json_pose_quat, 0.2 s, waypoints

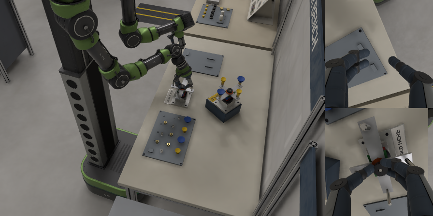R 389 173 113, 0 0 -100, -99 16 0, 15, tips 0 -16 143, 12 11 144, -12 20 146. L 245 488 120, 0 0 -100, -89 46 0, 36, tips 0 27 145, 12 -26 147, -12 -26 146. Base. Camera 709 -1020 1374, -22 61 -76, 94 35 1
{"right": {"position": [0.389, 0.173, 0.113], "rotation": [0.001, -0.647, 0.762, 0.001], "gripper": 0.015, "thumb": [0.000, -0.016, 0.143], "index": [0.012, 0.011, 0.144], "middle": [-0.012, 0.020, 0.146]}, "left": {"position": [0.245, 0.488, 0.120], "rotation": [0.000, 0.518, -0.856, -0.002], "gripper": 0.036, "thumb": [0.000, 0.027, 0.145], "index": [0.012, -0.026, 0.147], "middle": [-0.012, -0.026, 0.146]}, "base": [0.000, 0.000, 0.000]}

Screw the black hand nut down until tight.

{"right": {"position": [0.389, 0.173, 0.111], "rotation": [-0.001, -0.680, 0.733, -0.003], "gripper": 0.001, "thumb": [0.000, -0.008, 0.141], "index": [0.012, 0.006, 0.143], "middle": [-0.012, 0.012, 0.144]}, "left": {"position": [0.246, 0.489, 0.120]}}
